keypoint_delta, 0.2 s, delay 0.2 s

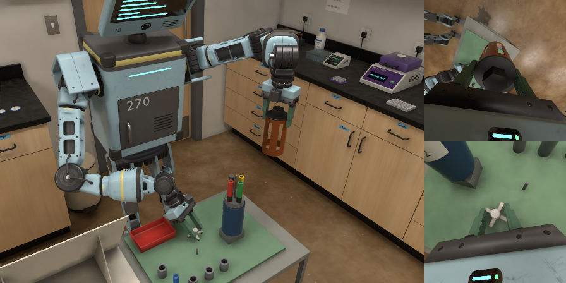R -30 938 923, 55 79 -28, -44 0 -90, 38. L 229 533 1028, 1 100 0, 80 0 -61, 75. Base. Camera 978, 2 52 85, 100 -3 0

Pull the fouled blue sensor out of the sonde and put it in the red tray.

R485453516507500508490499483 L500499500489501509510500492 B500500500
